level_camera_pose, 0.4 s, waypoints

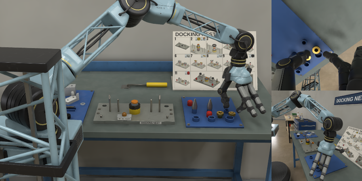R 398 692 1415, -4 100 -8, 64 -4 -77, 39, tips 0 -32 176, 30 121 160, 0 30 178, -30 121 160. Base. Camera 750, 0 40 92, 100 1 0
R600673604496600492564496423039t500500500i500500500m500500500r500500500 B500500500

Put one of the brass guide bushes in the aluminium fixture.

R600679604494599490564496423040i500504496m500501500r500504496
